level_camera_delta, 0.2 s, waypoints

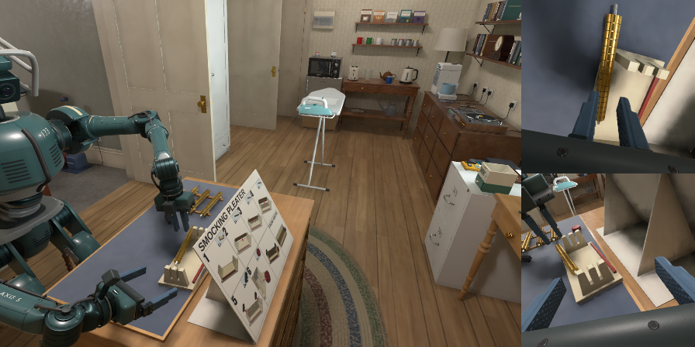R -246 575 532, 55 28 79, 82 0 -57, 110. L -243 591 775, 12 99 -2, 98 -13 -18, 23. Base. Camera 1534, 1 45 89, 100 -2 0

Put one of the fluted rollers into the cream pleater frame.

R500500500 L503517507501495507508 B500500500
